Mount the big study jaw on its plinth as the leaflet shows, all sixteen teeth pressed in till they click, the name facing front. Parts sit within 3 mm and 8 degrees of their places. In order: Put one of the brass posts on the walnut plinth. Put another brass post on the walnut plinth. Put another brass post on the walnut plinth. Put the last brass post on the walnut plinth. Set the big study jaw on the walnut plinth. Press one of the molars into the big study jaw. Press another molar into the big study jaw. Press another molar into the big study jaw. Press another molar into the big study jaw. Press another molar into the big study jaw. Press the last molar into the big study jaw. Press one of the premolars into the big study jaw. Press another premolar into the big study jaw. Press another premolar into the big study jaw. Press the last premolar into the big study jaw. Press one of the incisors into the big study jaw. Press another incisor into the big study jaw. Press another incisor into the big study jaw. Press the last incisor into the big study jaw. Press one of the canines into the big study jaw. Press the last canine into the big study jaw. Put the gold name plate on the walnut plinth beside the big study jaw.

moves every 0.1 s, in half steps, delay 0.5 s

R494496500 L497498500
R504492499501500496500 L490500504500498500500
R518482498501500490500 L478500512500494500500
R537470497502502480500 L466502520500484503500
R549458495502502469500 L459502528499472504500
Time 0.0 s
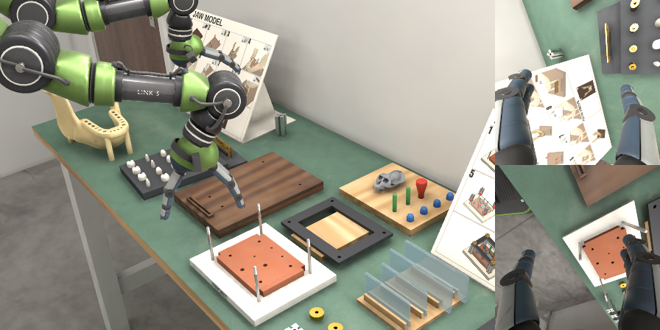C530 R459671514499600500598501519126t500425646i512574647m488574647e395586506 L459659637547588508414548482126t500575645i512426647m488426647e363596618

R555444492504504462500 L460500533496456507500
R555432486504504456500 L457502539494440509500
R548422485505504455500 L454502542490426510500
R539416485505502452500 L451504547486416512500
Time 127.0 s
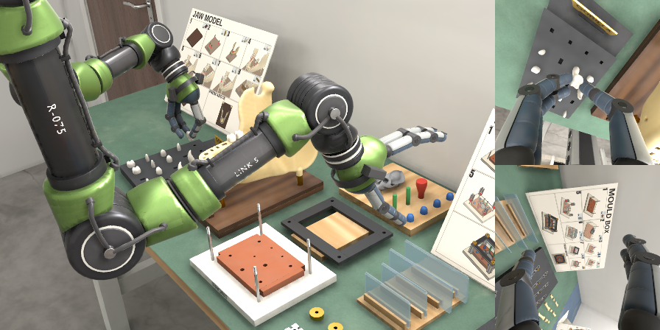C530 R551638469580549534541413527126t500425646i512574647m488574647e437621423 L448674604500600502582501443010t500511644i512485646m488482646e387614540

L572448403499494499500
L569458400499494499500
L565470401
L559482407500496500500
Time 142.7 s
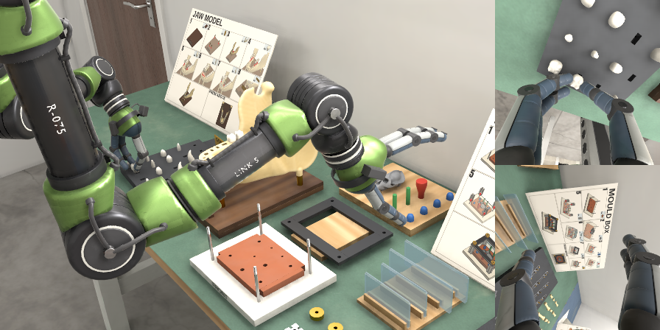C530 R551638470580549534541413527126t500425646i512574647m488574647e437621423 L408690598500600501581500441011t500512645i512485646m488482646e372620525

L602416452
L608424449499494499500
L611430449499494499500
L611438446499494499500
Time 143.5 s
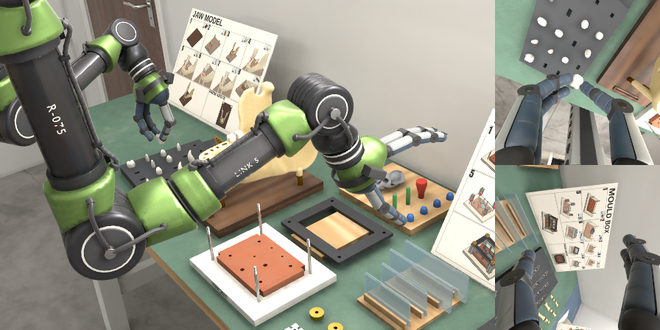C530 R551638469580549534541413527126t500425646i512574647m488574647e437621423 L434665587500600502584501445011t500512645i512485646m488482646e376620523

L579502465
L556516474
L536524482
L517524491
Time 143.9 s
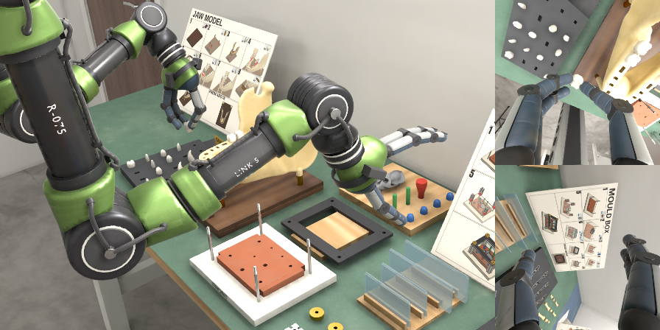C530 R551638469580549534541413527126t500425646i512574647m488574647e437621423 L451657579499600501585501448011t500512645i512485646m488482646e380619524

L507520496
L500514497
hold
hold
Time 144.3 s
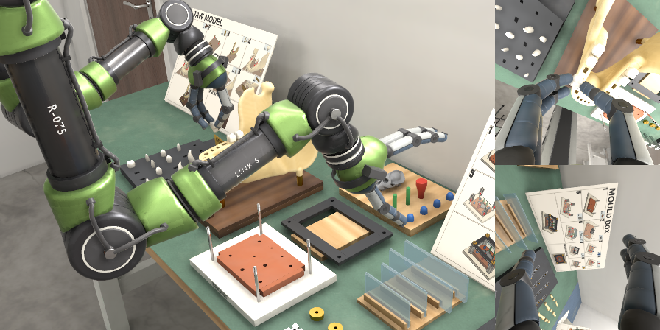C530 R551639469580549534541413527126t500425646i512574647m488574647e437621423 L465656573500600501586501449011t500512645i512485646m488482646e386618526

hold
hold
hold
hold
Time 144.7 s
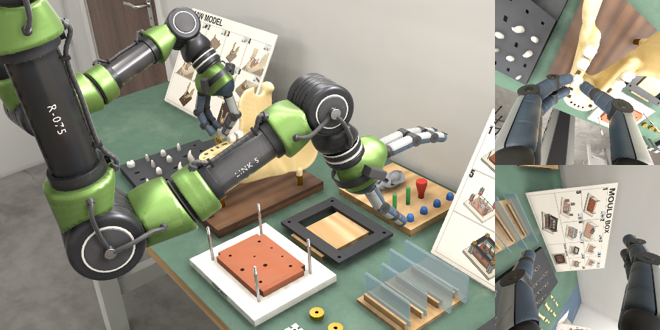C530 R551638469580549534541413527126t500425646i512574647m488574647e437621423 L468660572500600501586500449011t500512645i512485646m488482646e386618526

L497498500
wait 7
L500500497506498506500
L501500496511496508500
L503504494513496510500
L501508496510498507500
L500510497
L499512499
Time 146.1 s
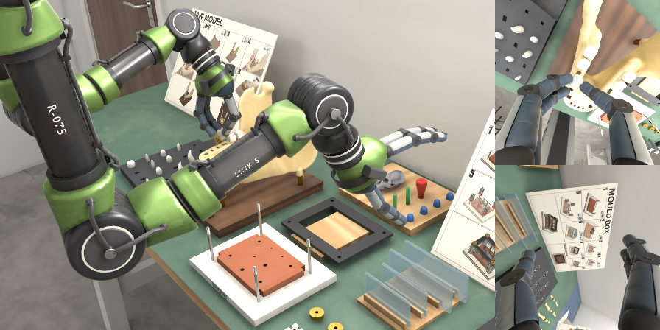C530 R551638469580549534541413527126t500425646i512574647m488574647e437621423 L468660572500600501586500449011t500512645i512485646m488482646e387618526

L500512500
L500512500
L499510499
L499508499
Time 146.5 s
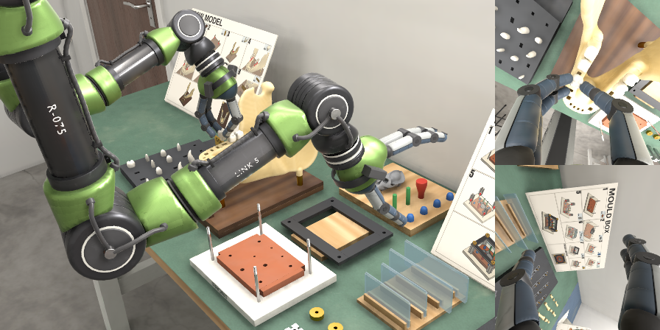C530 R551638469580549534541413527126t500425646i512574647m488574647e437621423 L468661571495600507587508451011t500512645i512485646m488482646e387618525

hold
L499504499
hold
hold
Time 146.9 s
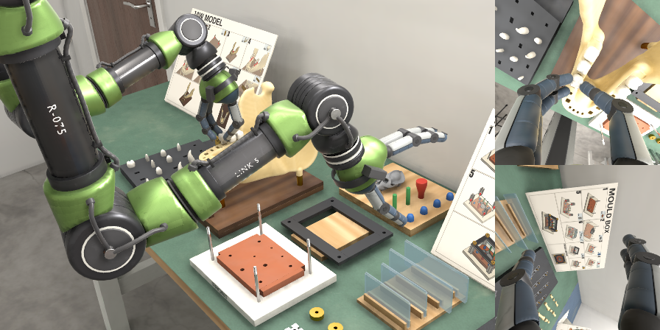C530 R551638469580549534541413527126t500425646i512574647m488574647e437621423 L468663572495600508587508451011t500512645i512485646m488482646e387618525

hold
L499502499
L497506500
L497510500
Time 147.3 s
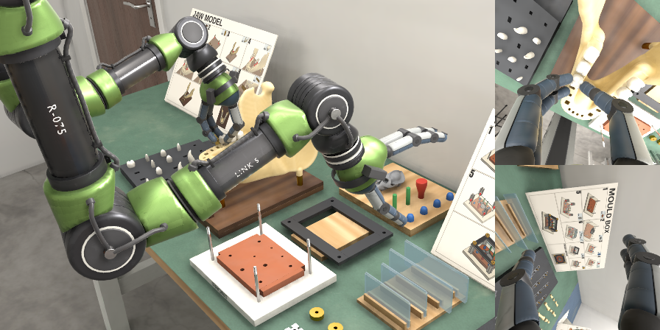C530 R551638469580549534541413527126t500425646i512574647m488574647e437621423 L468664572495600508587508451011t500512645i512485646m488482646e387618525

L497510500
L499510499
L497510500
L497510500
hold
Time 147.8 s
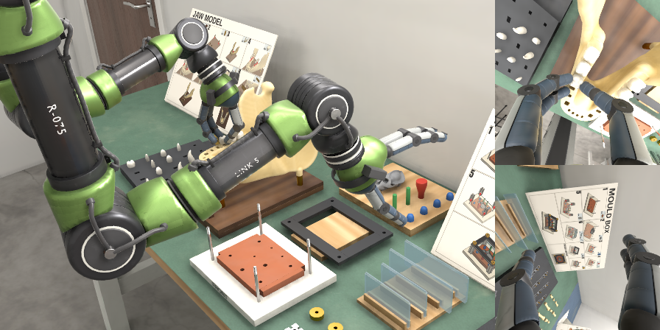C530 R551638469580549534541413527126t500425646i512574647m488574647e437621423 L468665572495600508587508451011t500512645i512485646m488482646e387618525

hold
L496504499t500497499i500505499
L496500499t500499500i500502500
L496498499t500501500i500499500m500499500
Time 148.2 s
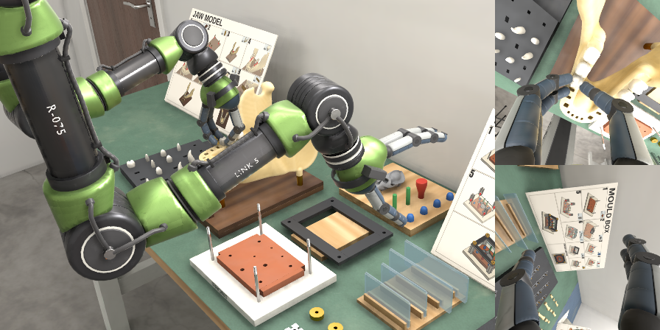C530 R551638469580549534541413527126t500425646i512574647m488574647e437621423 L468666572495600508587508451011t500511645i512485645m488482646e387618525

L499498499t500502500i500498500m500497500
L499498499t500502500m500499500
L499496499m500502500
L497494500
L497492500
L497484500t500502500m500501500
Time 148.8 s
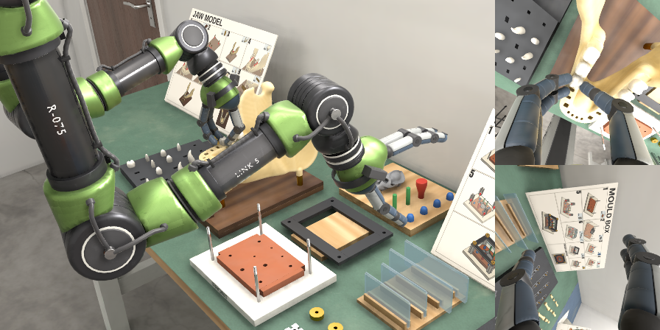C530 R551639469580549534541413527126t500425646i512574647m488574647e437621423 L468666571495600508587508451012t500512645i512483646m488481646e387618525

L497474500i500502500
L490468502t500504500
L478466509i500501500
L451470522500502500500i500499501
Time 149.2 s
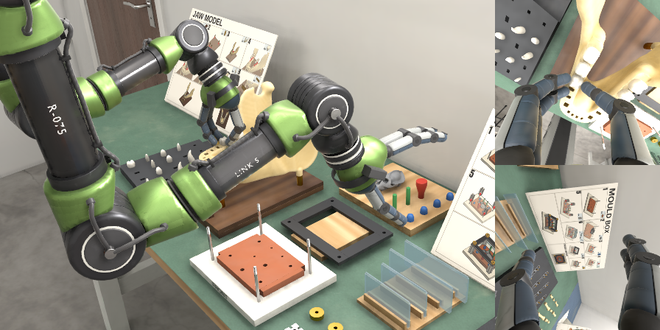C530 R551638469580549534541413527126t500425646i512574647m488574647e437621423 L468666572495600508587508451014t500514645i512482646m488482646e387618525

L424474538499502499500t500502500m500499500
L399490553499504499500t500501501
L386506560497504497500
L381522563496506499500
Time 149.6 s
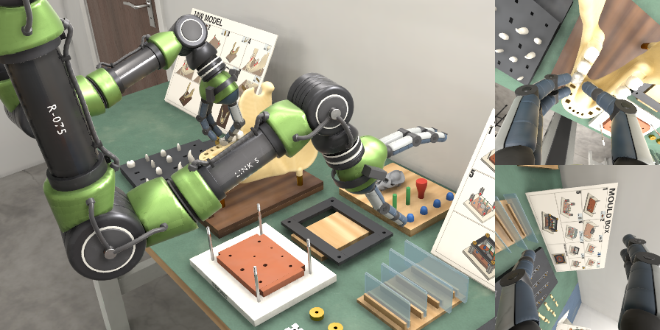C530 R551638469580549534541413527126t500425646i512574647m488574647e437621423 L468662572495600508587508451016t500516645i512484646m488483646e387618525

L379532564496506499500
L381540563496506499500
L381548563496506499500
L381552563496506499500
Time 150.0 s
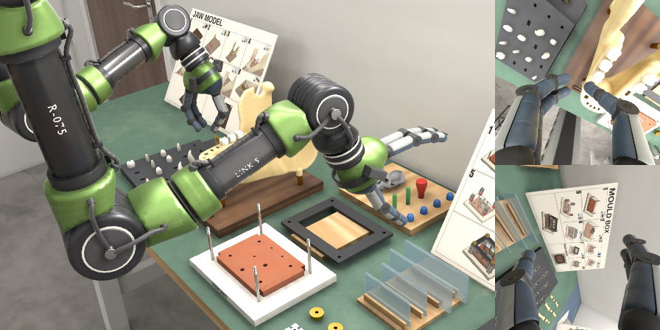C530 R551639469580549534541413527126t500425646i512574647m488574647e437621423 L458658577496600508586507450019t500519645i512482646m488482646e383619524

L381554563496506499500
L389552557497506497500
L399552553499506499500
L413548544
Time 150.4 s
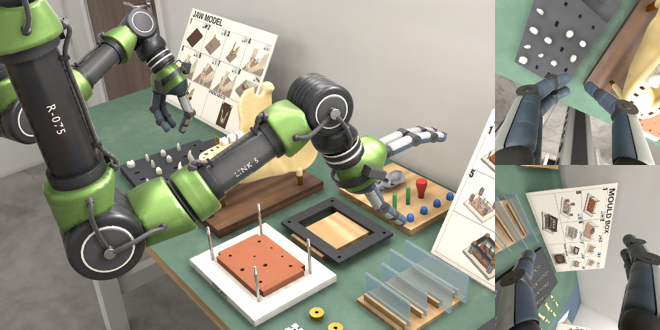C530 R551638469580549534541413527126t500425646i512574647m488574647e437621423 L435664589498600505585504447019t500519646i512482647m488482646e376620524

L426544537499504501500
L444542526
L461540515
L478532509
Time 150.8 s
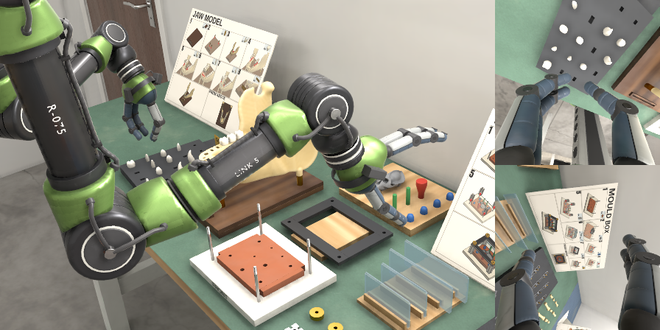C530 R551638469580549534541413527126t500425646i512574647m488574647e437621423 L416673599500600502583501444019t500519646i512482647m488482646e374619527

L489524503500500500500
L497514500
hold
hold
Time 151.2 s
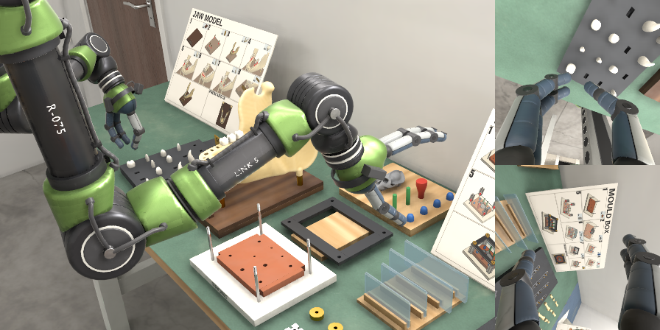C530 R551638470580549534541413527126t500425646i512574647m488574647e437621423 L404681605500600501581500442019t500519646i512482647m488482646e373619531

L500500497
hold
hold
hold
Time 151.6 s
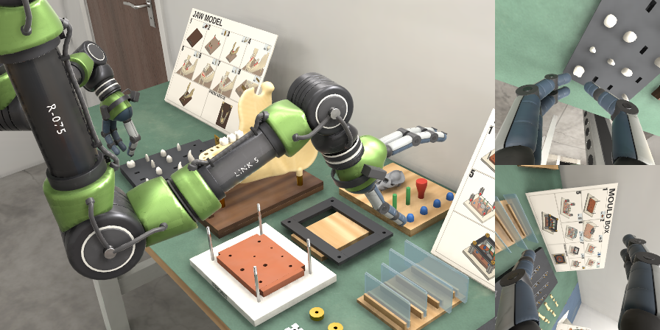C530 R551638470580549534541413527126t500425646i512574647m488574647e437621423 L403685606500600501581500442019t500519646i512482647m488482646e373618532

hold
L500498497
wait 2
L500512500
L501528501
L501538501
L501538499
L500530497
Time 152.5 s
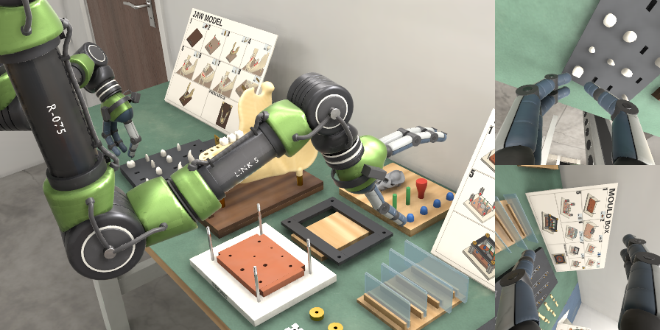C530 R551638470580549534541413527126t500425646i512574647m488574647e437621423 L403685606500600501581500442019t500519646i512482647m488482646e373618532

L500522497
L499512499
L499506499
hold
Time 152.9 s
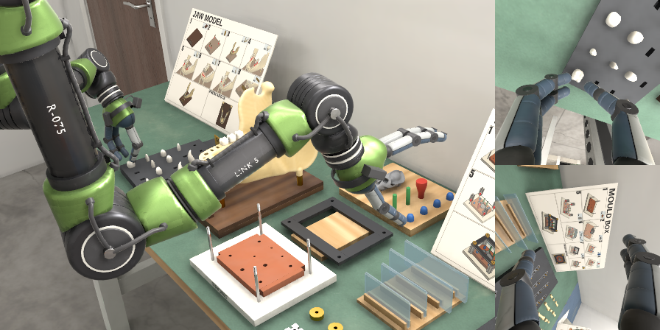C530 R551638470580549534541413527126t500425646i512574647m488574647e437621423 L403691606500600501581500442019t500519646i512482647m488482646e373618534

hold
hold
hold
L497498500
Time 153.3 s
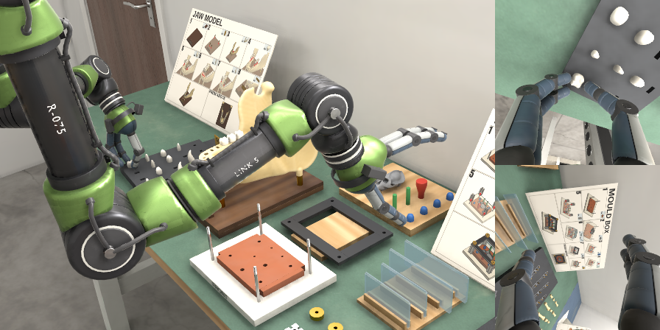C530 R551638470580549534541413527126t500425646i512574647m488574647e437621423 L403694606500600501581500442019t500519646i512482647m488482646e373618534

hold
hold
L499498499500502500500
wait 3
Lt500492498i500508497
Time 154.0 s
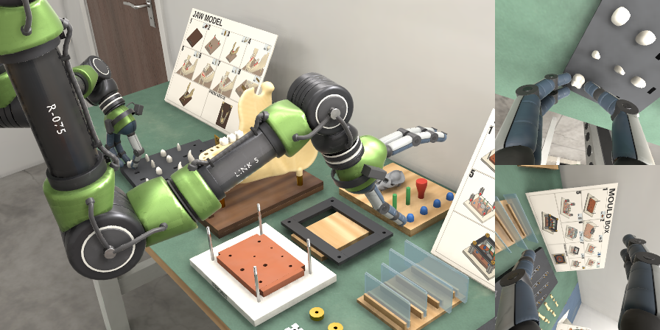C530 R551638469580549534541413527126t500425646i512574647m488574647e437621423 L403694607500600501581500442019t500519646i512482647m488482646e373618534

hold
Lt500492498i500508497
Lt500493499i500508497
Lt500493499
hold
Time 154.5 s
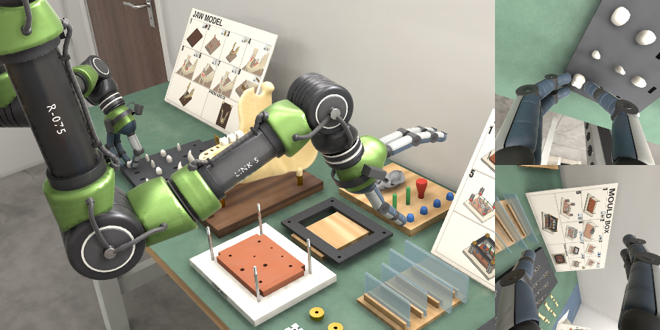C530 R551638470580549534541413527126t500425646i512574647m488574647e437621423 L403694607500600501581500441018t500518646i512483646m488482646e373618535

L499500499
hold
hold
L499496499
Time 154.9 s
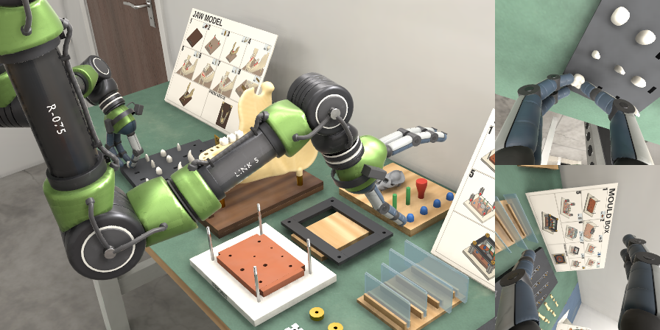C530 R551638469580549534541413527126t500425646i512574647m488574647e437621423 L403694607500600501581500441012t500513645i512486645m488482646e373618535

L499492499
L499484499
L501476499
L503468497
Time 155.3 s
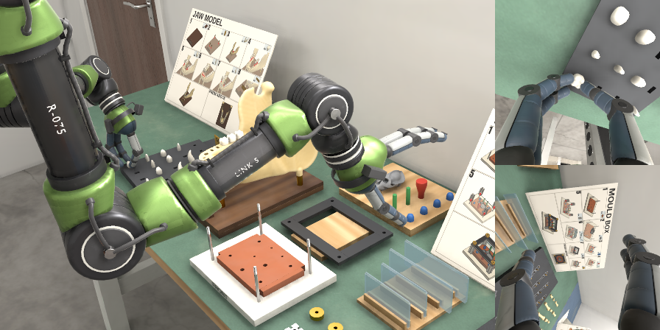C530 R551638469580549534541413527126t500425646i512574647m488574647e437621423 L403694607500600501581500441011t500513646i512486645m488482646e373618535

L506462494
L520454483
L536444471500498500500
L557438455
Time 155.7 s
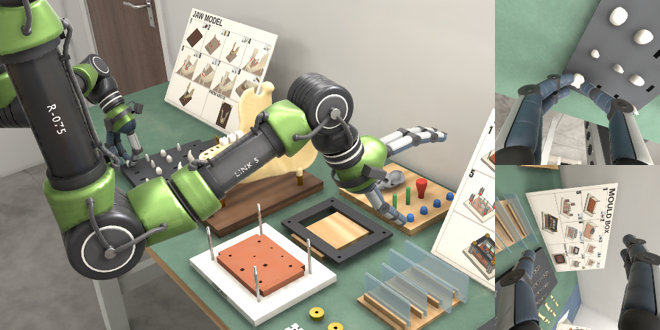C530 R551638470580549534541413527126t500425646i512574647m488574647e437621423 L403693607500600501581500441011t500512646i512486645m488482646e373618534

L575432445500496500500
L595428433
L608426426500496500500
L616426420499496499500
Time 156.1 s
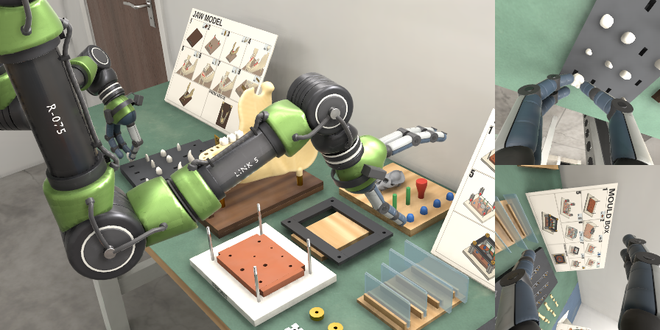C530 R551638470580549534541413527126t500425646i512574647m488574647e437621423 L406685605500600501581500441011t500512646i512486645m488482646e373619531

L620430416499494499500
L622434412
L623440410500494497500
L622446412
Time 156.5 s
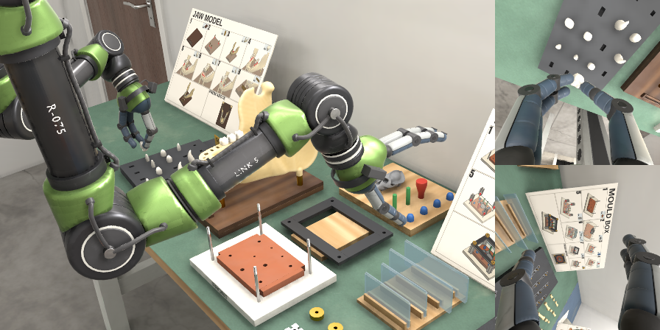C530 R551638469580549534541413527126t500425646i512574647m488574647e437621423 L421673595499600501582501443011t500512646i512486645m488482646e374620525

L620454413500494497500
L613462417
L606470425499496499500
L596478432499496499500
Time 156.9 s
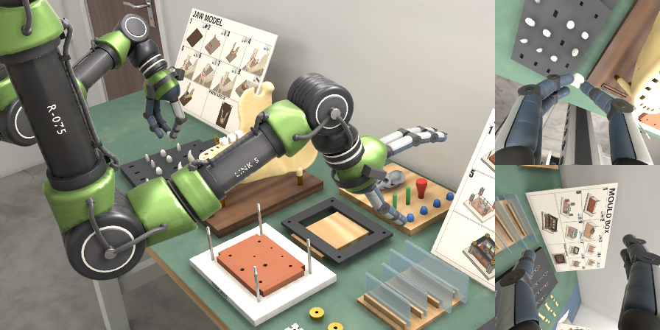C530 R551638469580549534541413527126t500425646i512574647m488574647e437621423 L439663583499600501584501445011t500512646i512486645m488482646e376620522

L587488439
L573500448
L562510457
L543520470
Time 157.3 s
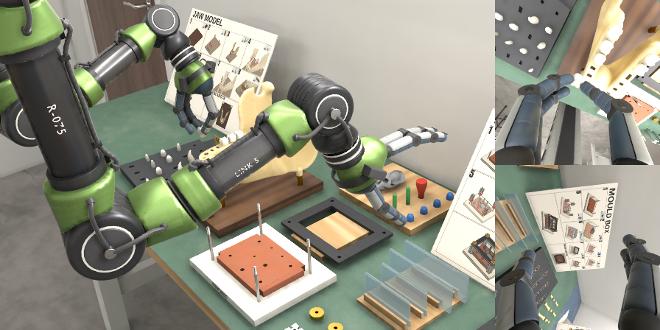C530 R551638469580549534541413527126t500425646i512574647m488574647e437621423 L459656569500600502585501447011t500512646i512486645m488482646e380620522

L527524481
L511524491
L504522496
hold
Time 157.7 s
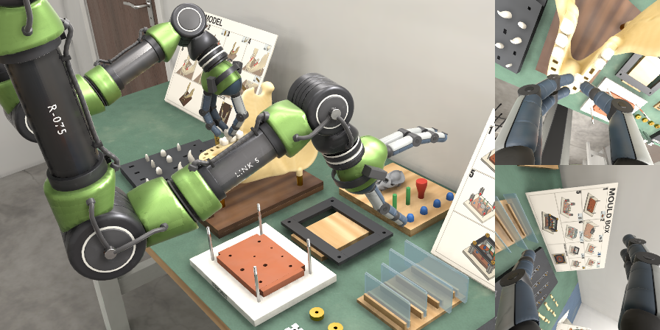C530 R551639469580549534541413527126t500425646i512574647m488574647e437621423 L475655558499600501586501449011t500512646i512486645m488482646e388618523

hold
hold
hold
hold
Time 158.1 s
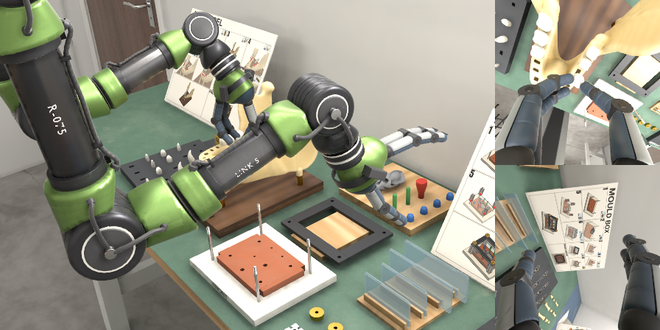C530 R551639469580549534541413527126t500425646i512574647m488574647e437621423 L478659556500600501586501449011t500512646i512486645m488482646e389618523

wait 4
L497504500
L497510500
L497512500
L497512500
L497510500
L497510500
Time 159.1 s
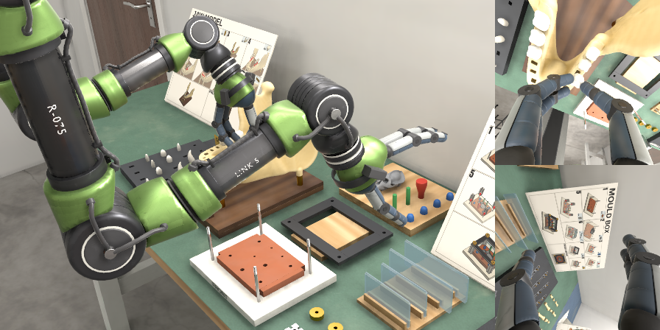C530 R551638469580549534541413527126t500425646i512574647m488574647e437621423 L478660556500600501586501449011t500512646i512486645m488482646e389618523

L499510499
L499508499
L497506497
hold
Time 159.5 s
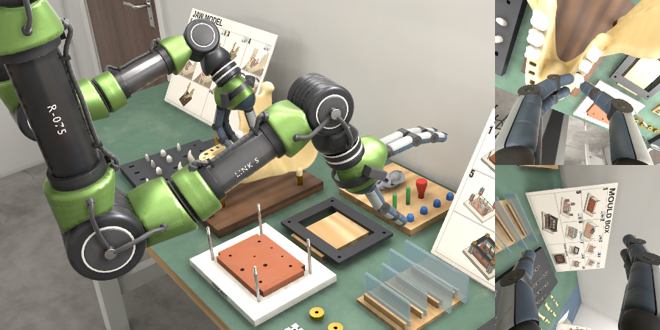C530 R551638469580549534541413527126t500425646i512574647m488574647e437621423 L478662556500600501586501449011t500512646i512486645m488482646e389618523

hold
L497500500
hold
hold
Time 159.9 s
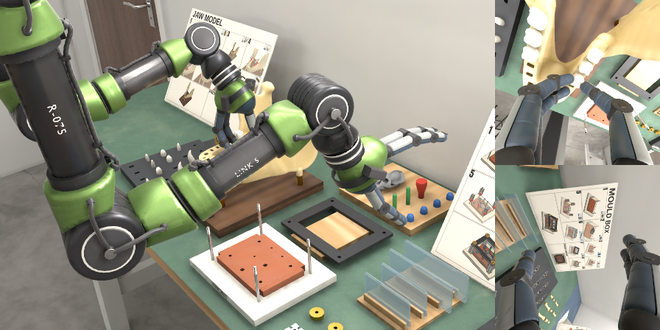C530 R551638469580549534541413527126t500425646i512574647m488574647e437621423 L478664556500600501586501449011t500512646i512486645m488482646e388618522

hold
hold
L497500500
hold
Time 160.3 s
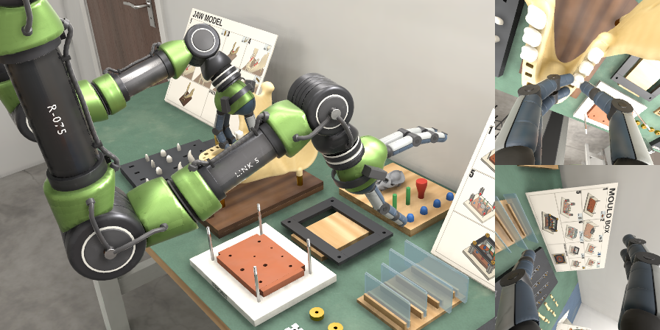C530 R551638469580549534541413527126t500425646i512574647m488574647e437621423 L478664556500600501586501449011t500512646i512486645m488482646e388618522

hold
L497502500
L497504500
L497508500
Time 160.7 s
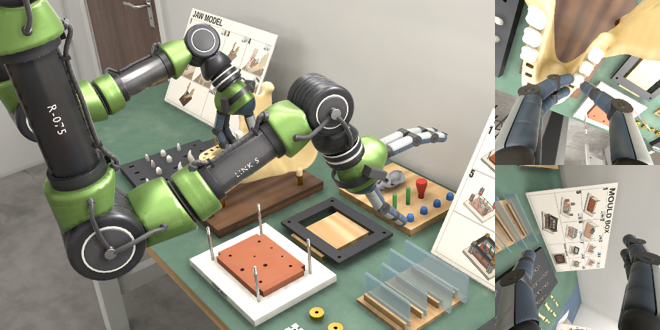C530 R551639469580549534541413527126t500425646i512574647m488574647e437621423 L478664556500600501586501449011t500512646i512486645m488482646e388618522

L497510500
L497510500
L497512500
hold
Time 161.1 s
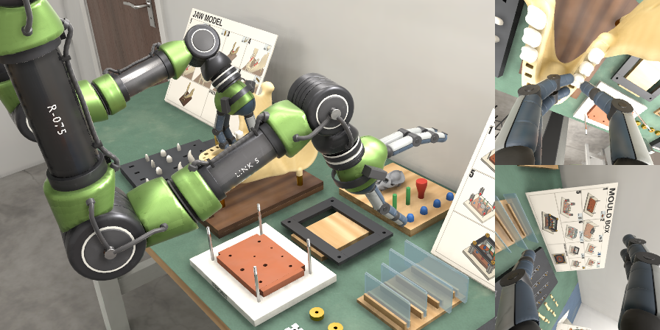C530 R551639469580549534541413527126t500425646i512574647m488574647e437621423 L478665556500600501586501449011t500512646i512486645m488482646e388618522

hold
hold
L497506500t500497499i500504499
L496502501t500501500i500501500
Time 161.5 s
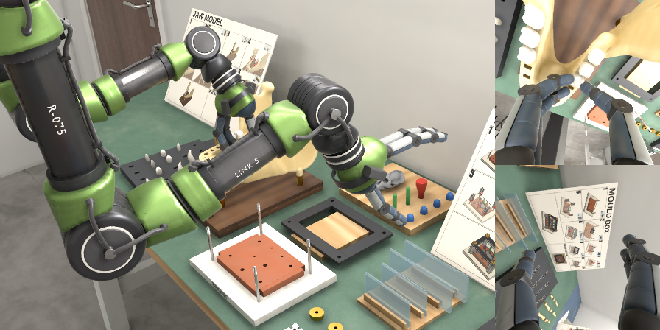C530 R551638469580549534541413527126t500425646i512574647m488574647e437621423 L478666556500600501586500449011t500512646i512487645m488482646e388618522

L496500501t500502500i500499500m500498500
L496498501t500503500i500497500m500497500
Lm500499500
L497496500m500502500
Li500501500
L499492499i500503500
